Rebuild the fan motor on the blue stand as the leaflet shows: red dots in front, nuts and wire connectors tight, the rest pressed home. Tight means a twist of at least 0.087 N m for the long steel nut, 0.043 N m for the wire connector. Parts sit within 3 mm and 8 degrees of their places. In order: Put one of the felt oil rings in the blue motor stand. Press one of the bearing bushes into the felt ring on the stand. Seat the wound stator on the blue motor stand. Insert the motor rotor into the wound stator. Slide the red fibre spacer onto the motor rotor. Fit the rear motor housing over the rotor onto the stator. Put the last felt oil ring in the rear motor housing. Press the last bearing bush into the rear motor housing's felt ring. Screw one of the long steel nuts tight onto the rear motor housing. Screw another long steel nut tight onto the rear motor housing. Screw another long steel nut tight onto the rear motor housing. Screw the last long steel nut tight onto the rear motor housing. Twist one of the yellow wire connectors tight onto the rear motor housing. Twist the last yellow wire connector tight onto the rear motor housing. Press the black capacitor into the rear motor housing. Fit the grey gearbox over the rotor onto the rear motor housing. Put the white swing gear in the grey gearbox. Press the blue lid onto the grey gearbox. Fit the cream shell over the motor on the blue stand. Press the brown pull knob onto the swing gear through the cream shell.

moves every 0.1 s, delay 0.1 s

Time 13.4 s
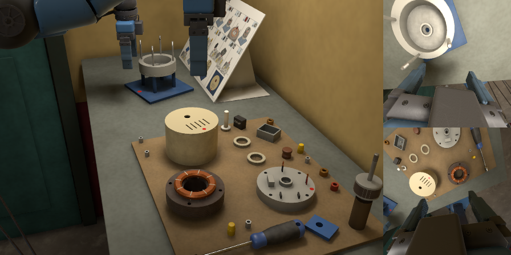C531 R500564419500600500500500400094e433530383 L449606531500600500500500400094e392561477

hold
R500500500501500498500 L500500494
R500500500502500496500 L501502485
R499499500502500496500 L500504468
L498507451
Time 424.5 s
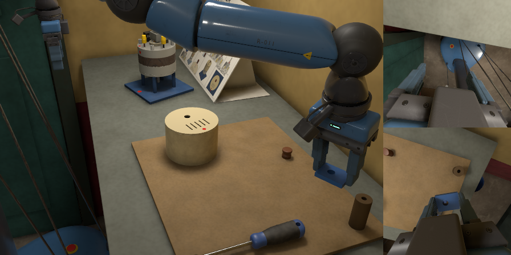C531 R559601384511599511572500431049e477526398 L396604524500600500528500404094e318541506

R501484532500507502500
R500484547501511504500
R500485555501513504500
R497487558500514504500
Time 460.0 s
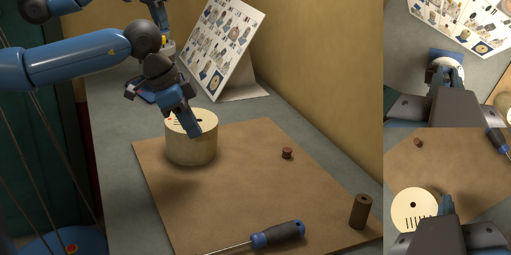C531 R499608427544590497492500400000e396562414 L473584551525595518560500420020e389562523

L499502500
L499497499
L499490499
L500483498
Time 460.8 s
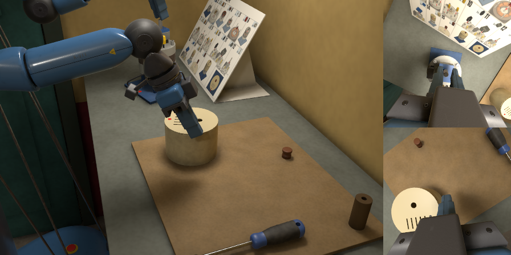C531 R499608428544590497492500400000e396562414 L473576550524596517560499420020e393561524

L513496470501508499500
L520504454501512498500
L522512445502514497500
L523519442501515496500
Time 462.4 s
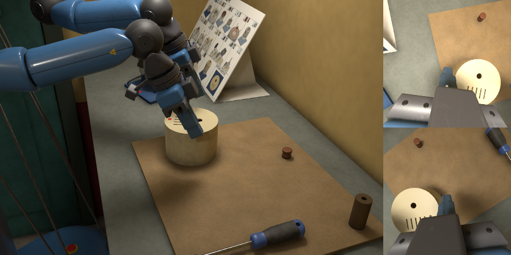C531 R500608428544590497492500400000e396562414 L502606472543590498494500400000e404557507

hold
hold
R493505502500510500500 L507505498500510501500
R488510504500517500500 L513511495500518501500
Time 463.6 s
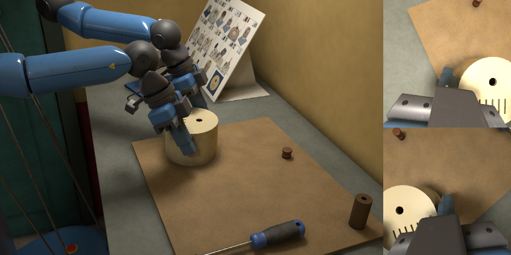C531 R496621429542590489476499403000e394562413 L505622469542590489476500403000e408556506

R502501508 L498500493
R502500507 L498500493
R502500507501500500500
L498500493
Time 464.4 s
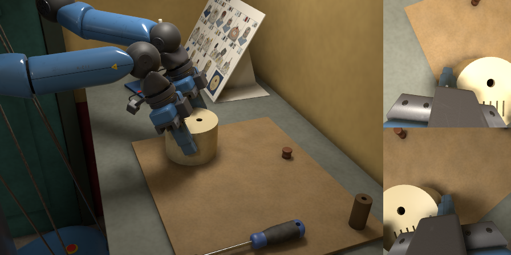C531 R496621431542590489476500403000e395562413 L505622468541590490476500403000e409556506

R501478521500497500500 L493478508500497500500
R499471531500495499500 L489472518500495500500
R497468537500494499500 L487469524499494499500
R498468540501493500500 L485468527499493500500
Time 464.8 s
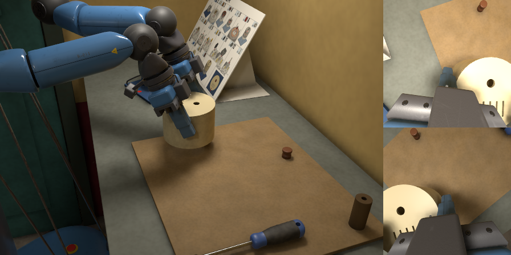C531 R495612438543590491481499402000e396562412 L502613476542590492482500402000e404558509

R498469541501492500500 L485469528500493500500
R498470541501492500500 L485470529500493500500
R498470542501492500500 L486470529500493500500
R497469543500493500500 L487470529500492500500
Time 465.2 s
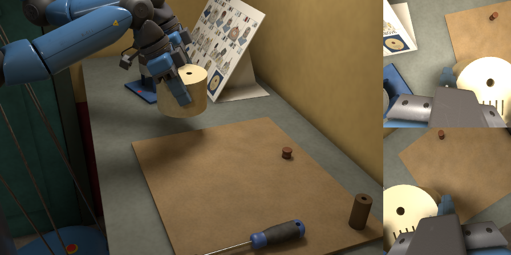C531 R493601451543590496491500400000e401563413 L496601490543590495491499400000e396561514

R496469545500493500500 L486470530500492500500
R496470546501492500500 L484471531500493500500
R496471546501491500500 L484472531500493500500
R495472546501492500500 L484473530500492500500
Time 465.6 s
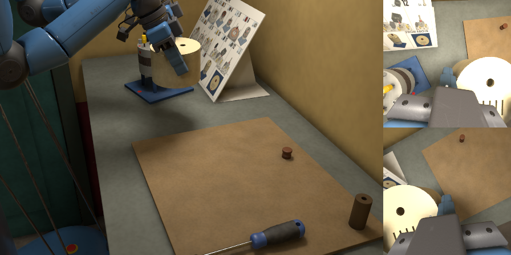C531 R491587469544590501503499400000e409563418 L489587508543590501504499400000e390562518

R495472546501492500500 L484473529500492500500
R495473546500491500500 L484474530500492500500
R495473547500491500500 L485474530501492500500
R494473548501492500500 L486474531501492500500
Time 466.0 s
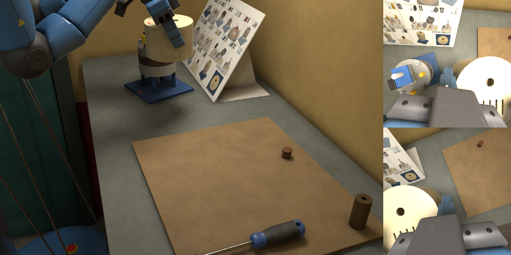C531 R489576486543590506516499401000e417561428 L482576524542590507517499401000e387562520

R493475549501492500500 L485474531500493500500
R492476550500491500500 L484475532500492500500
R491477551500491501500 L485478533500492500500
R491478551501491500500 L485481533500492500500
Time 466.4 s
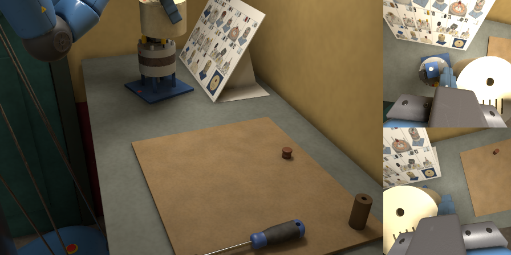C531 R487566505542590512528499404000e423558441 L475565541541590512529499404000e389562522

R491481552501491499500 L484484535501492498500
R491486553501491498500 L483489536502492497500
R490498548500491499500 L484500533501492500500
R490510541500492502500 L487512527500493502500
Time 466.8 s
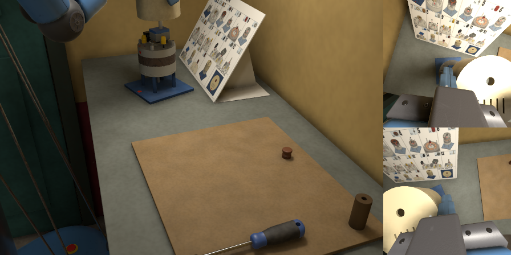C531 R484560524542589518541499409000e427552454 L467560559541589518541499409000e389562525

R492523526 L494525514500496502500
R494532512 L500533502
R495534505500499500500 L502535495
R496530504 L501532493
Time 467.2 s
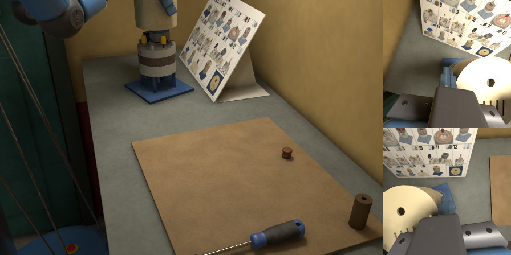C531 R482571532539590519545499411000e427551456 L464572566538590520546500411000e383563524

R495524505 L501524493
R496516506 L501517494
R496508507
L502502494
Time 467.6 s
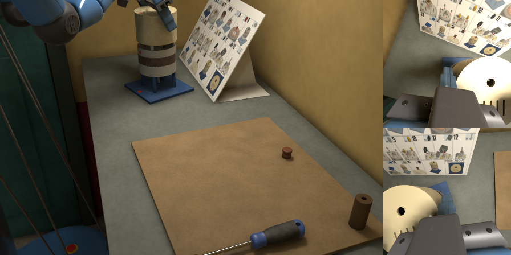C531 R482581532539590519546499411000e425553453 L464582566538590520546500411000e377563521

L502500494
R496498506501500500500
R496498505
R495499504501501500500 L501500493
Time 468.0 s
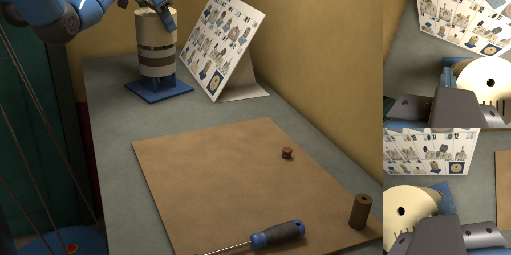C531 R482582532539590519546500411000e425553453 L464582566538590520546500411000e377563520

R494501504 L501502492500502500500
R494502504500501499500 L501503493
R495503505 L501504494
R496503506 L502504494
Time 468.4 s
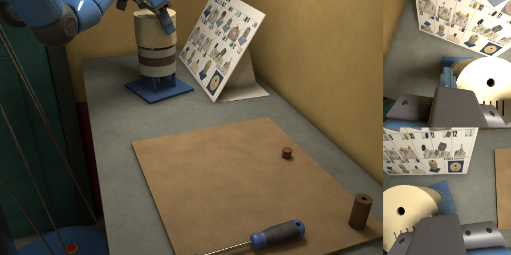C531 R481583531539590519544499410000e424554452 L464583565539590520545500411000e376563520

R497503506 L502504494
R497503506 L502504494
R497503506 L502505494
R496503505 L502504494
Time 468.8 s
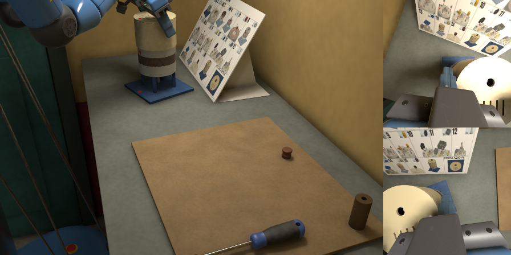C531 R481585531539590519544499410000e424554451 L464586565539590520545500411000e375563519

R496502505 L501503493
hold
L502500494
R497498506
hold
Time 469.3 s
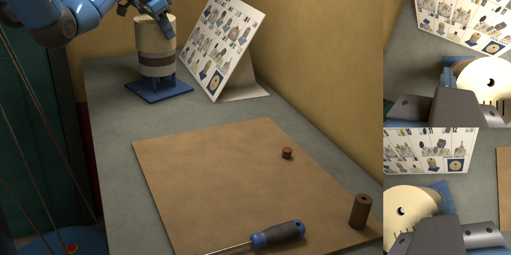C531 R481587531539590519544499410000e423554451 L463587565538590520545500411000e375563519

R497498506
R497499506 L502500494
L502501494
R497499506 L502501494
R497499506 L502501494
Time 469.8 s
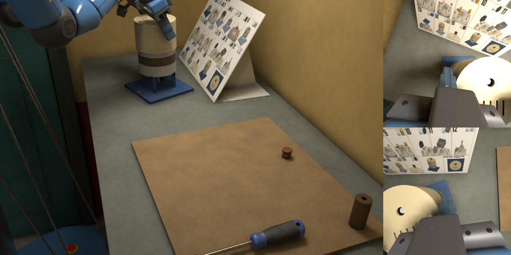C531 R481587531539590519544499410000e423554451 L463588565538590520545500411000e374563519

R497499506
R497499506 L502501494
R497499506
hold
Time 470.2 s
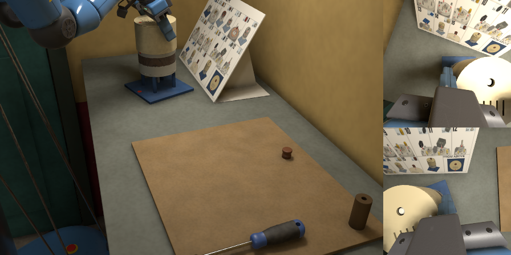C531 R481588531539590519544499410000e423554451 L464588565538590520545500411000e374563519

R496499506 L502500494
L502501494
R497499506 L502501494
R497499506 L502501494
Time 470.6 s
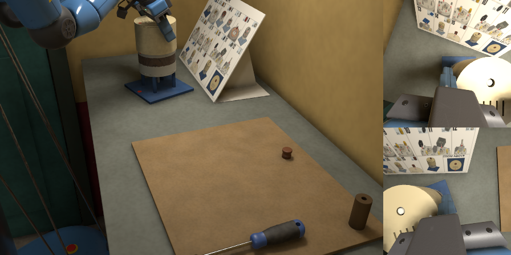C531 R481588531539590519544499410000e423554451 L464589565539590520545500411000e374563519

R497500506 L502502494
R497501506 L501503494
R497502506 L501503494
R497502506 L502504494
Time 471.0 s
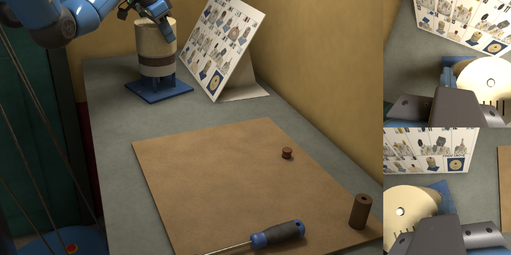C531 R481589531539590519544499410000e423555450 L463590565538590520545500411000e374563519

R496502506 L502504495
R496502506 L502503495
R500500500500500500500 L500500500500500500500
hold
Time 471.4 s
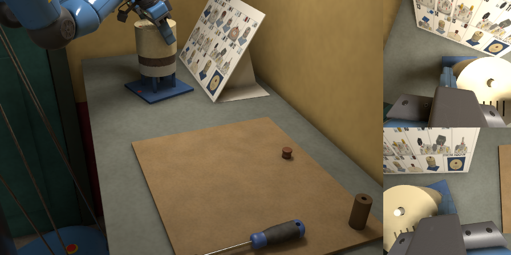C531 R481591531539590519545500410000e423555450 L464591565539590519545500411000e373563518

hold
R499499500
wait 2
R500499499 L499499500
R502499493 L496499505
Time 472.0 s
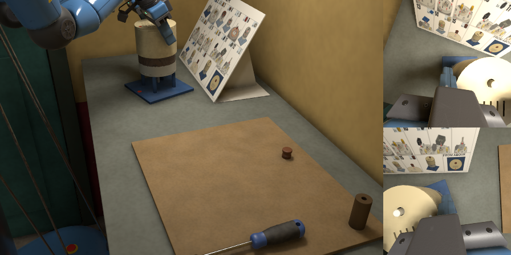C531 R481591531539590519544499410000e423555450 L464591566539590520545500411000e373563519

R505500488 L494499511
R504500491 L495500509
L498500503
hold
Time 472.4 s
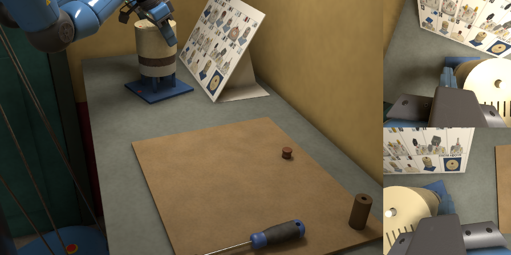C531 R483591528539590519544499410000e423556448 L462591569539590520545500411000e374563518

hold
R505496495 L500493500
R512494487499501500539 L500485499
R523498475498503501500 L498475497
R534504464498504502500 L493469494499501502500
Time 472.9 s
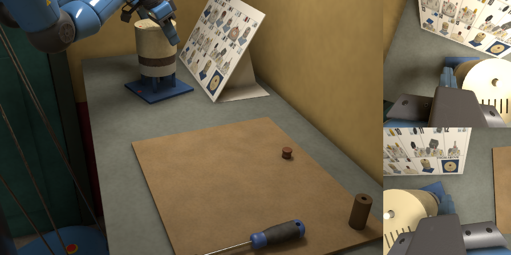C531 R485589525539590518544499410000e424556447 L462588569539590520545500411000e374563519

R540509457498504502500 L482472488498502504500
R542512455498504502500 L471480481497502505500
R541515455498505503500 L462493474496503506500
R540515455499505502500 L456504470496504508500
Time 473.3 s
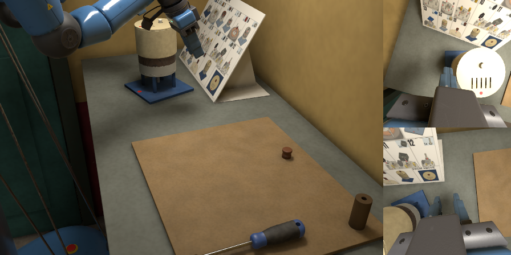C531 R502593508537592513538497408036e429556442 L454577563535592517543500410000e374563519

R539516455499505502500 L454512468496504509500
R538518454499505502500 L455516468496503508500
R538518454499505502500 L456520470497503508500
R538517453500506502500 L456523473497504508500
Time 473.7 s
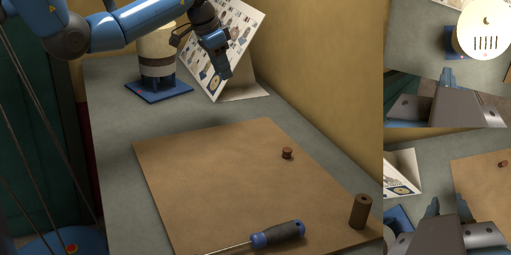C531 R518600490534593509532497405039e435556437 L437580551526596510539499408000e358561510

R538518453500506502500 L457523474497504508500
R538519454500506502500 L457523474497503508500
R536520454500506501500 L457522475497503508500
R535520455500506501500 L458522476497503508500
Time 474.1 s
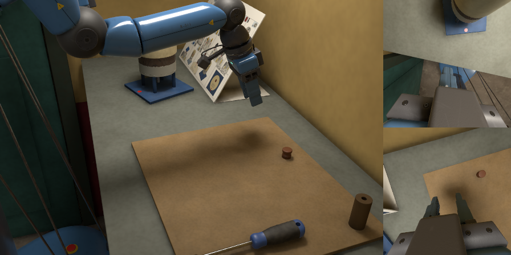C531 R538609467531595506523499403039e445552433 L416591538513599504533499406000e338553502

R533521457501506501500 L461522477498503507500
R529520461501506501500 L466520479499503507500
R520517472500504501500 L476514485499502505500
R512513484500502500500 L486509491499501503500
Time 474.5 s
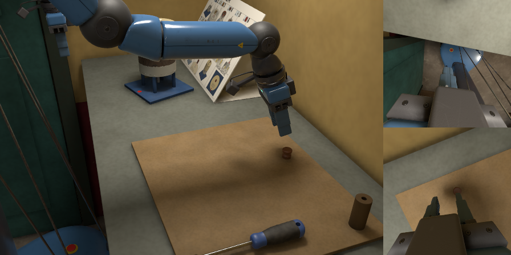C531 R552619448529595504514500401039e459545428 L399600527502600501529500404000e321543502

R506507494 L494505496
R502501499
hold
hold
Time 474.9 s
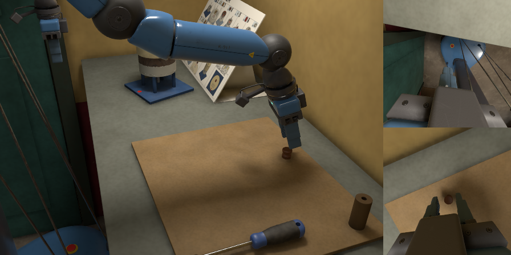C531 R556622444529595504512501401039e464542427 L395603525500600500528500404000e318540505

R500506500500500492500
R500513500501500485500
R499514500501500489500
R500510500
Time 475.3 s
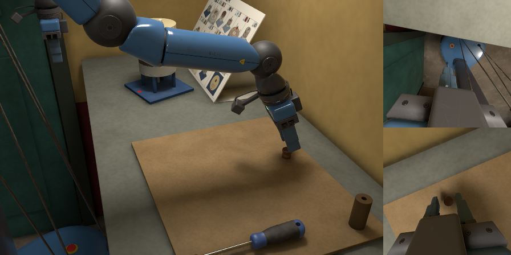C531 R556625443540592505512500401039e458546426 L395603525500600500528500404000e318540505

R500509500
R500509500500500500476 L500500500
R500506500
R500502500
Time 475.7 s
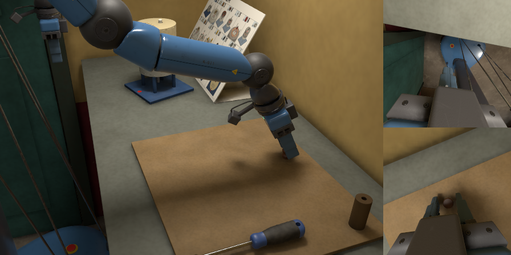C531 R556630444543590505512500401039e458546427 L395603525500600500528500404000e318540505

hold
hold
hold
R500500500500500500492
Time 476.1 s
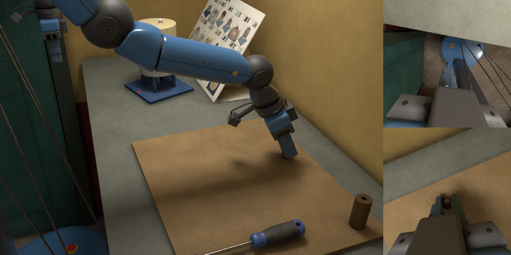C531 R556630444543590505512500401022e458546427 L395603525500600500528500404000e318540505

hold
hold
hold
R498491502
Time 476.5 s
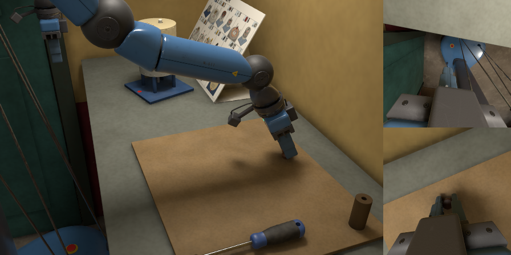C531 R556630444543590505512500401022e458546427 L395603525500600500528500404000e318540505

R496482507500499500500
R488473520500495500500
R480467533500491500500
R474466542500489500500
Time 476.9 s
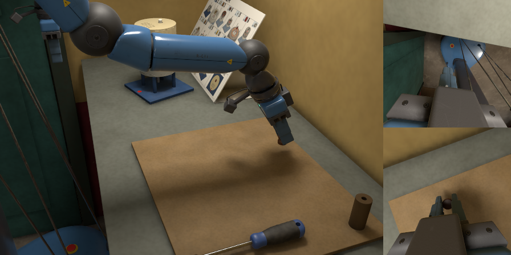C531 R552621450543590507517500402022e452550427 L395603525500600500528500404000e318540505

R471468548500488500500
R469470551500487500500
R467471552500487500500
R466472552500487501500
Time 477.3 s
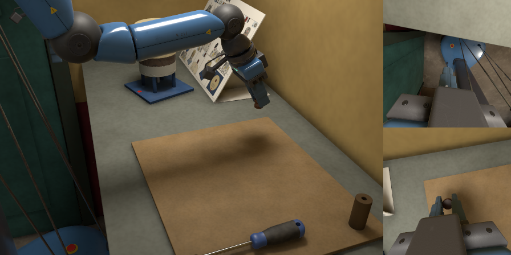C531 R539607470541590514535499406022e442555430 L395603525500600500528500404000e318540505

R466472552501487501500
R465473550501487501500
R464473550500486501500
R464475550500486500500
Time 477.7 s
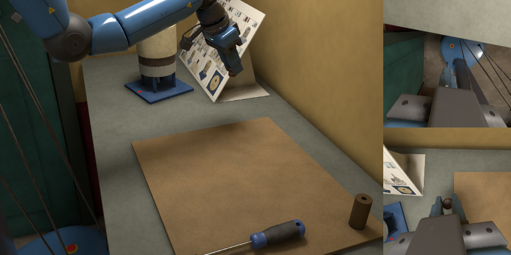C531 R523595492537590522552499415022e436556435 L395603525500600500528500404000e318540505

R464477551500487500500
R463477551500487501500
R462476550501486501500
R461475549501486501500
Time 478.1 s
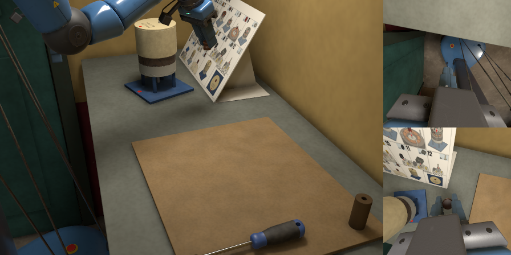C531 R506584514532590529569499427022e434555442 L395603525500600500528500404000e318540505

R461476548500486500500
R461477548500485500500
R461480547500485501500
R461483545500486501500
